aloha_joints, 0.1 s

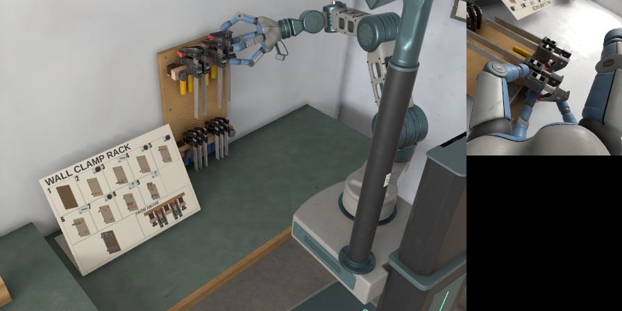R joints 68 -57 27 83 -73 7 -1, 621 75 475, 41 89 -21, 37 5 93, 83, tips 0 -51 157, 123 0 139, 0 50 157, -34 0 164. Torso joints 550. Base. Camera -533 855 1119, 65 -45 -61, -57 -82 0
[1.179, -0.986, 0.479, 1.442, -1.277, 0.120, -0.017, 0.51, 0.000, -0.051, 0.157, 0.123, 0.000, 0.139, 0.000, 0.050, 0.157, -0.034, 0.000, 0.164, 0.550, 0.000, 0.000, 0.000]

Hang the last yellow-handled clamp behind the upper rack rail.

[1.184, -0.993, 0.486, 1.454, -1.274, 0.112, -0.037, 0.42, 0.000, -0.029, 0.152, 0.123, 0.000, 0.138, 0.001, 0.014, 0.145, -0.033, 0.000, 0.164, 0.550, 0.000, 0.000, 0.000]
